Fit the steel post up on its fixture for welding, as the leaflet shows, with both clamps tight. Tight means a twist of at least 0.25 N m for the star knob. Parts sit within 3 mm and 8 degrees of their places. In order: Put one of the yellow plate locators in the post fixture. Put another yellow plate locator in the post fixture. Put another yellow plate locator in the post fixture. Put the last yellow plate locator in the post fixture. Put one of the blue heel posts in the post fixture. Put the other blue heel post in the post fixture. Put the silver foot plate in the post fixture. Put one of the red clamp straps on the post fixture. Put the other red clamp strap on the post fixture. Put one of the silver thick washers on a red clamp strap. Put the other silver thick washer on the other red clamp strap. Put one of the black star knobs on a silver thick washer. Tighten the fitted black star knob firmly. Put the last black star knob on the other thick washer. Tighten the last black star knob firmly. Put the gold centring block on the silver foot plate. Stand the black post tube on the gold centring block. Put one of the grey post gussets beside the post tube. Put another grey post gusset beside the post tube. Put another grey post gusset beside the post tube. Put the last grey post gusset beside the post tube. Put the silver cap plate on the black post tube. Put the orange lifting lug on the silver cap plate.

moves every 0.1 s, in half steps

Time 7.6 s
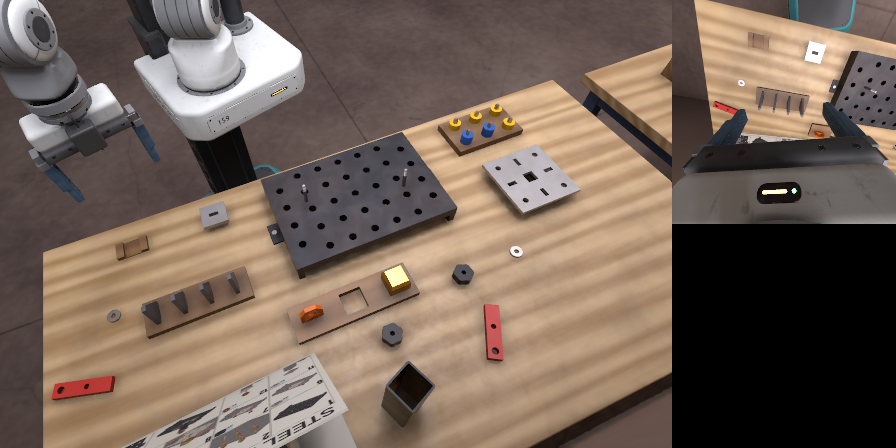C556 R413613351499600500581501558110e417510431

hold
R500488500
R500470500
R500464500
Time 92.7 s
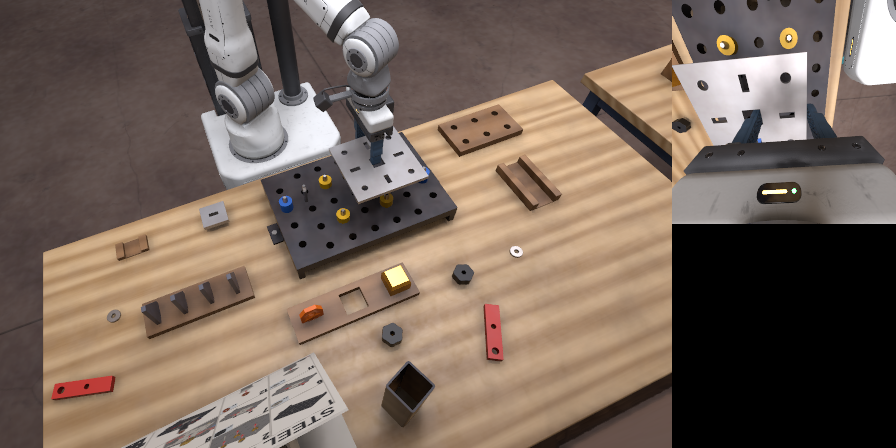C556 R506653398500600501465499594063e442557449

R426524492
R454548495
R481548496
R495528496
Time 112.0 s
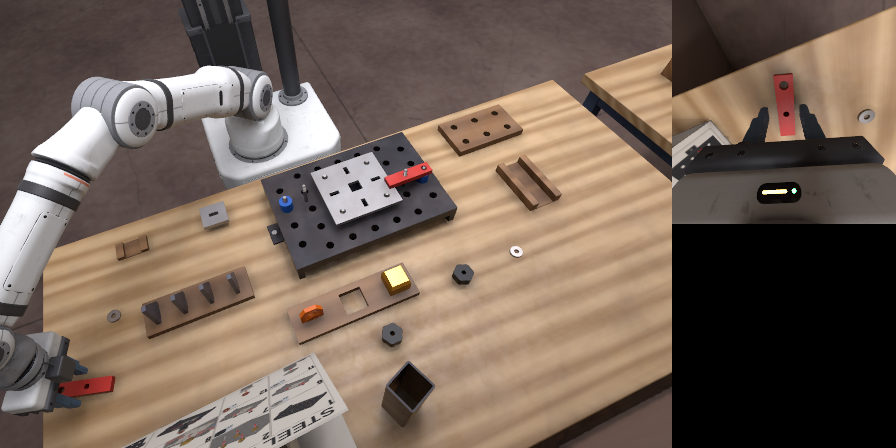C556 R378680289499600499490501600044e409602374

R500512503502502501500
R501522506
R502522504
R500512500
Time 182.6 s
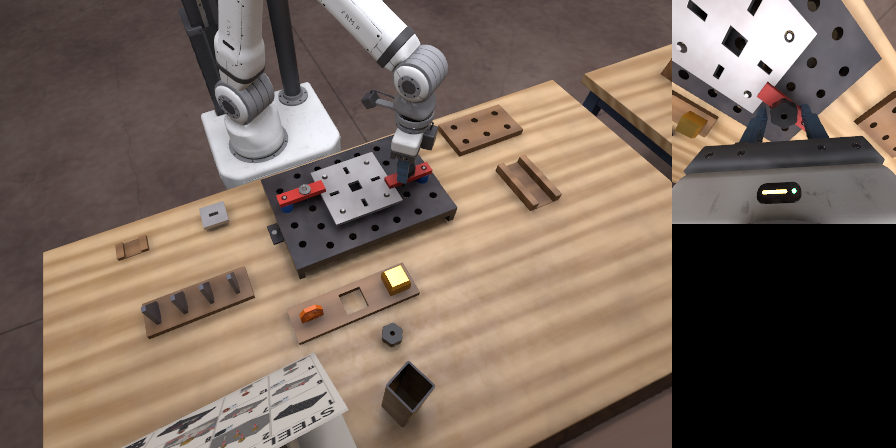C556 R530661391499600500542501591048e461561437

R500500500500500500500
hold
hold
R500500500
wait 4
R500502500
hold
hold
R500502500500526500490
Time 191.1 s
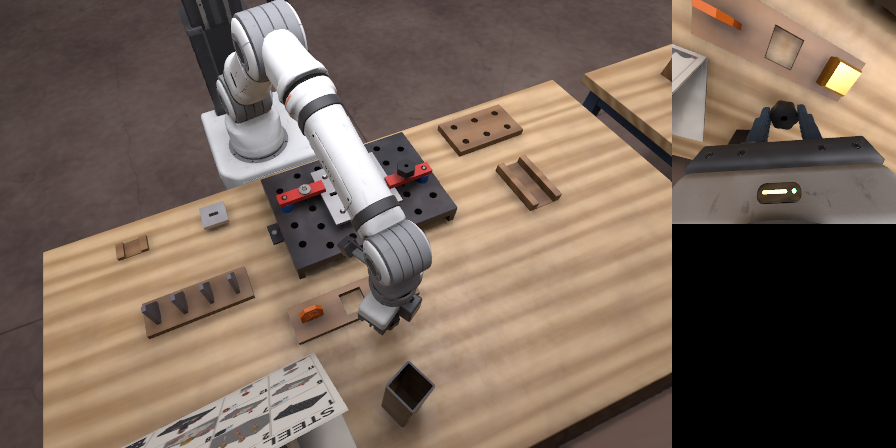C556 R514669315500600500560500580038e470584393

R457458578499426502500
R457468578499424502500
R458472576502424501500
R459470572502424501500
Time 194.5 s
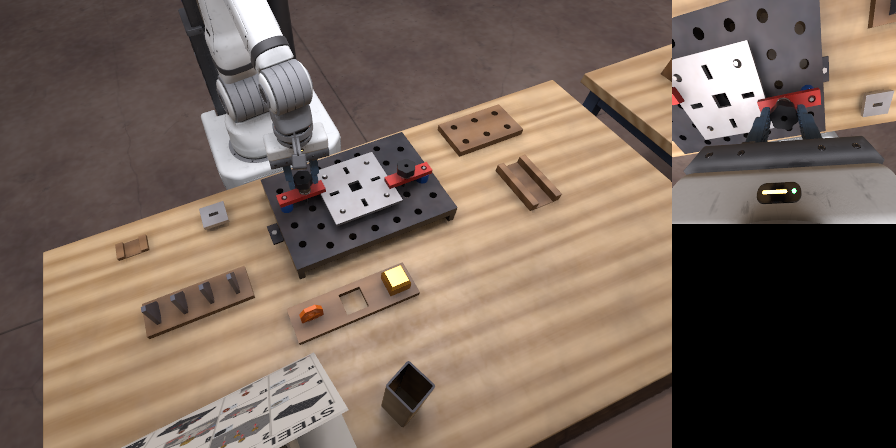C556 R475659380501600499403501477038e437557454

hold
hold
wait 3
R500498500
R500496500
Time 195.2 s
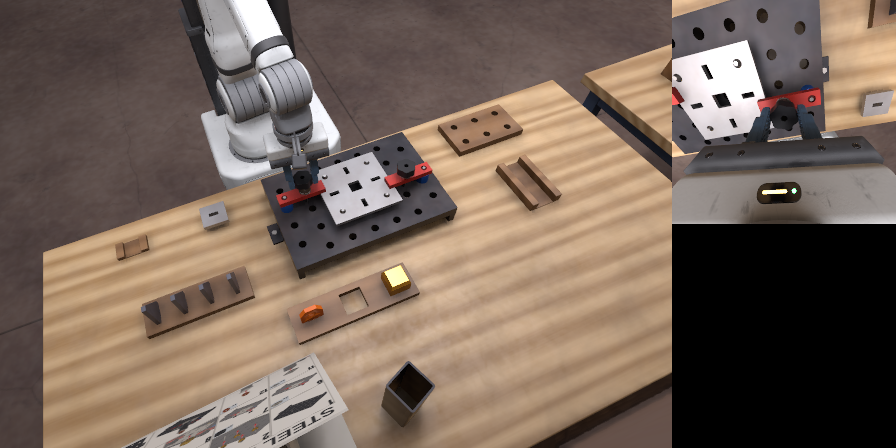C556 R475659380501600499403501477038e437557454

R500494500
R498496499
R498502499
R500508500
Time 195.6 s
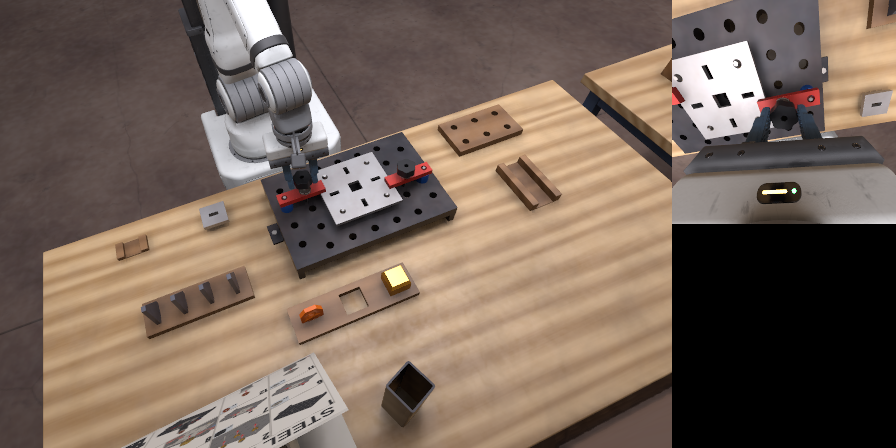C556 R475659380501600499403501477038e437557454

R502510501
R501510498
R500500500
hold
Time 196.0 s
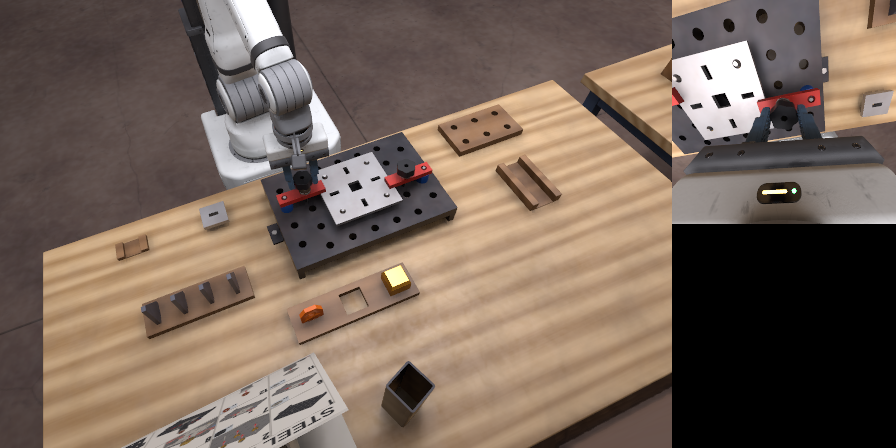C556 R475659380501600499403501477038e437557454

R500500500
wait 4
R500498500
R500496500
R503496500
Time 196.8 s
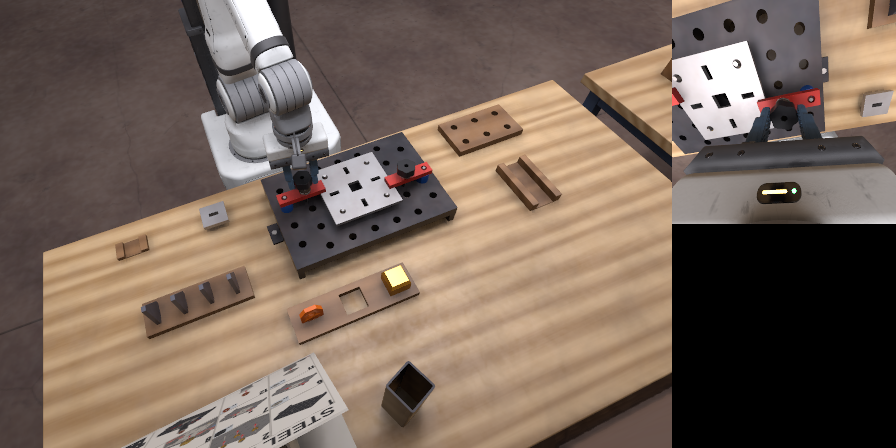C556 R475658380501600499403501477038e437557454

hold
R503502500
R501506498
R500510500
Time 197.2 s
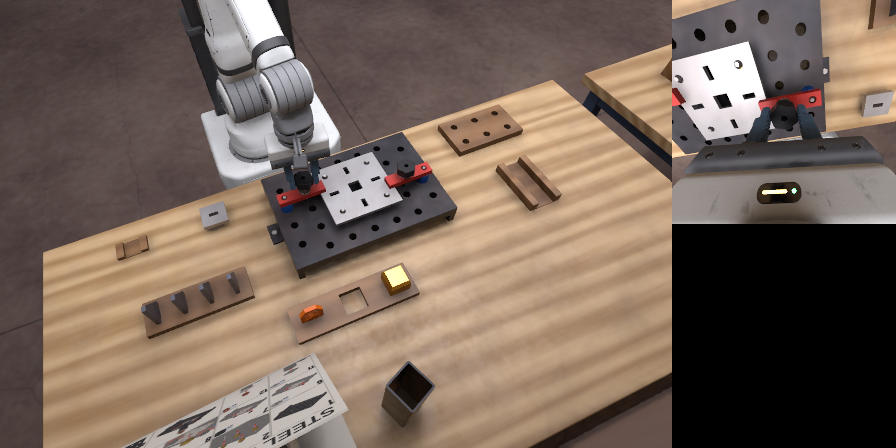C556 R475659380501600499403501477038e437557453

R498512499
R500500500
hold
hold
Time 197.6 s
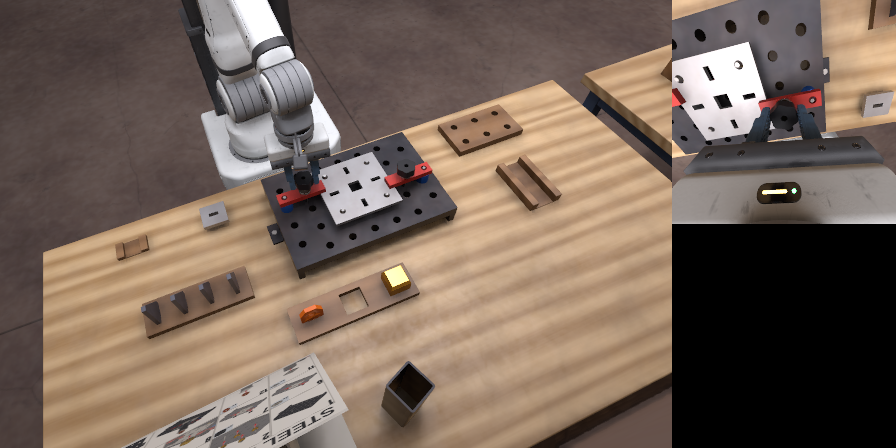C556 R475659380501600499403501477038e437557453

hold
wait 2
R498500499
R498498499
R500496500
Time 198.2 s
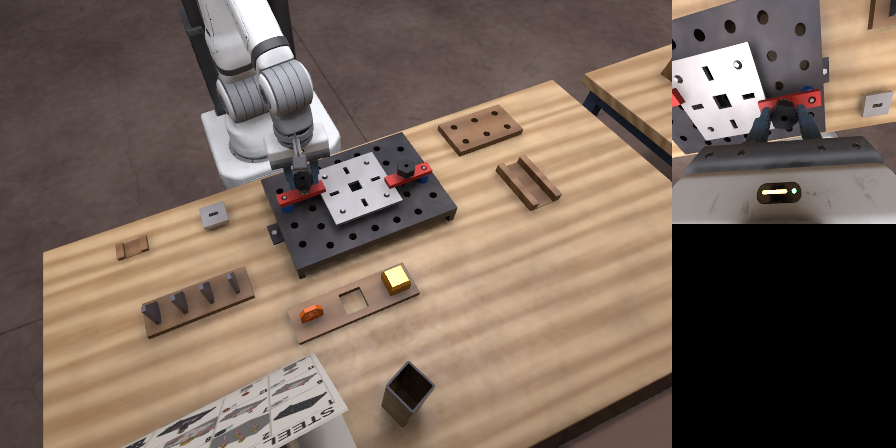C556 R475659380501600499403501477038e437557453

R499496502
R496500502
R497504500
R500508500
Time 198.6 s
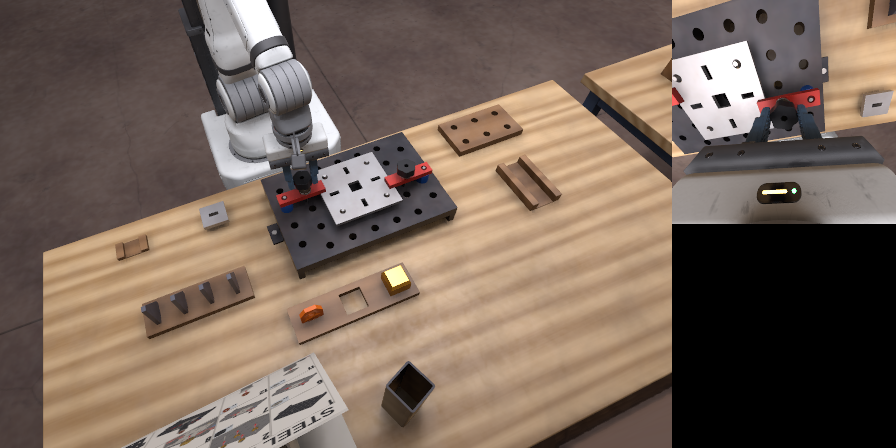C556 R475659380501600499403501477038e437557454

R502512501
R502512501
R500512500
R499512502
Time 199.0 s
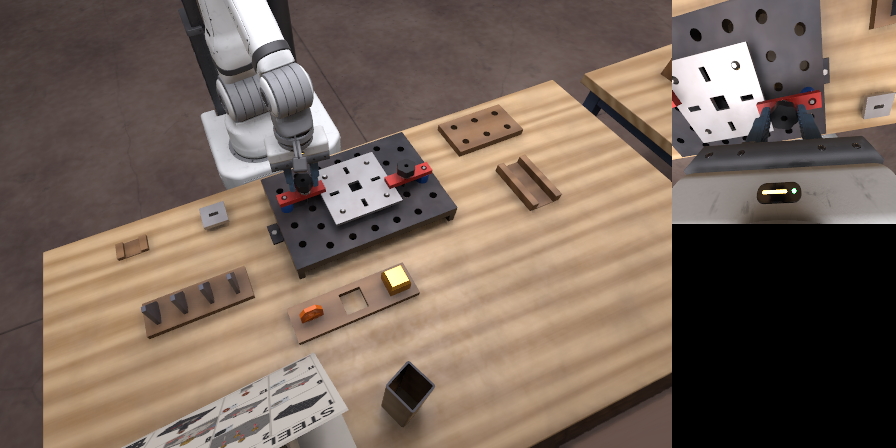C556 R475660380501600499403501477038e437557453

R501500498500500500500
R500500500
hold
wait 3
R499500502500508500500
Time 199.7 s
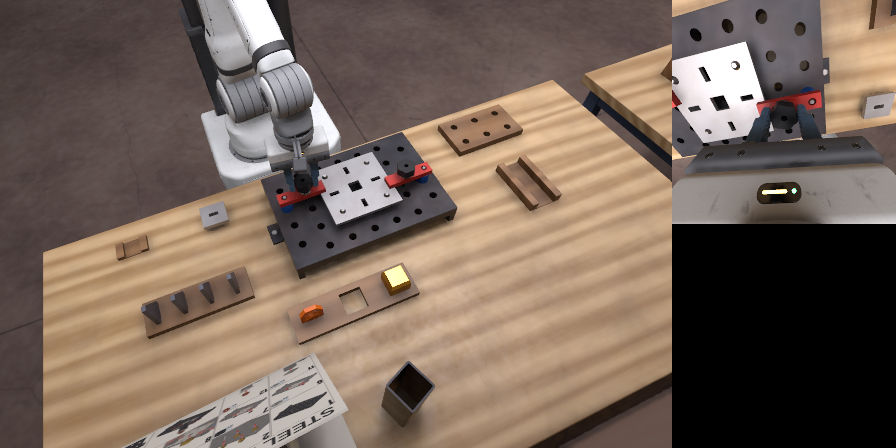C556 R475660380501600499403501477038e437557453

R499500502500544500500
R499500502502582501500
R499500502502600501500
R499500502500604500500
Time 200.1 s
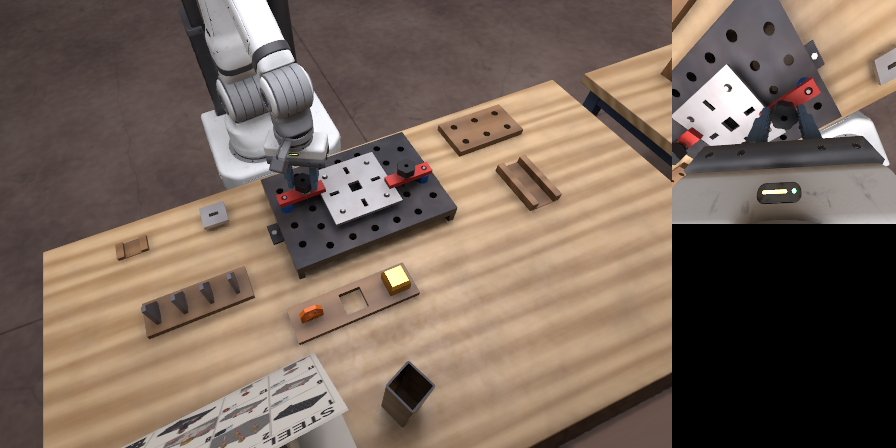C556 R474660381500600499404500527038e437557453

R499500502500606500500
R500500503502606501500
R500500503500604500500
R500500503501604498500
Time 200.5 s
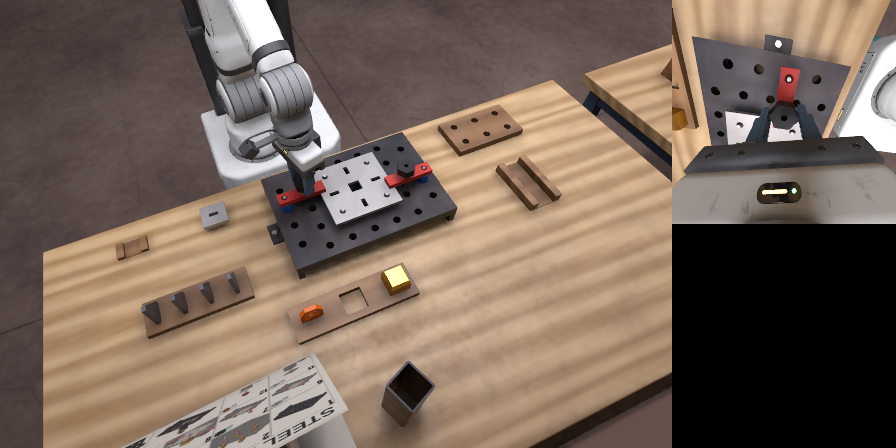C556 R475660382499600499451501587038e437557453

R500500503501604498500
R502500501500606500500
R500500500501606498500
R500500500501604498500
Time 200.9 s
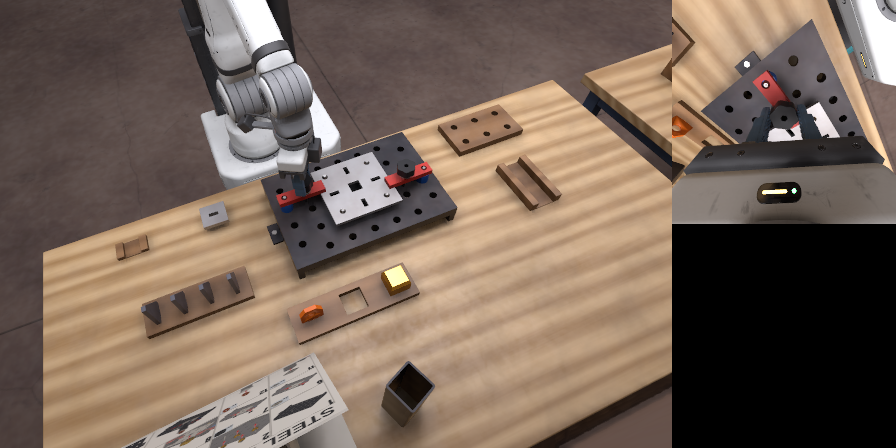C556 R476660383499600500527500596038e437557453

R500500500501604498500
R500500500501604498500
R500500500501606498500
R500500500501606498500
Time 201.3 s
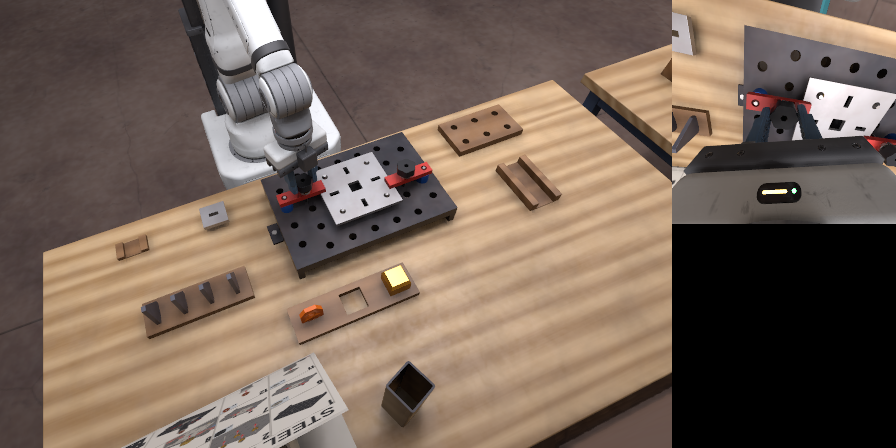C556 R477660382499600501587500550038e437557453

R498500499500604500500
R498500499500604500500
R498500499500606500500
R498500499500606500500
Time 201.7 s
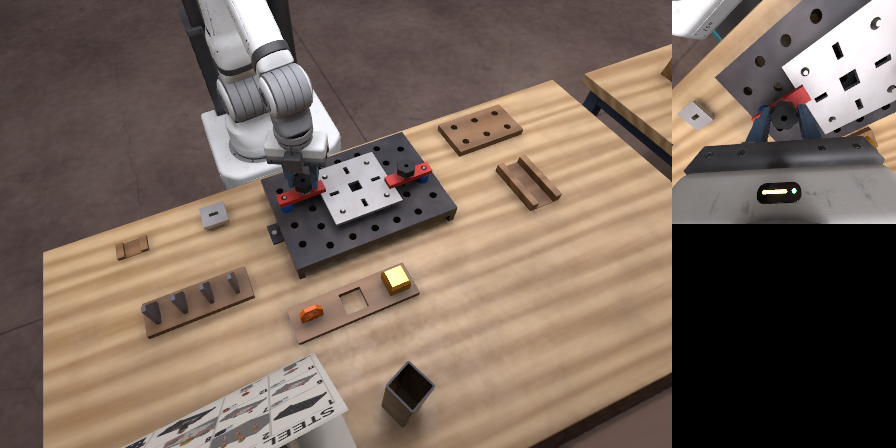C556 R478660381500600501597500474038e437557453

R498500499500604500500
R498500499500604500500
R498500499500604500500
R497500498500604500500
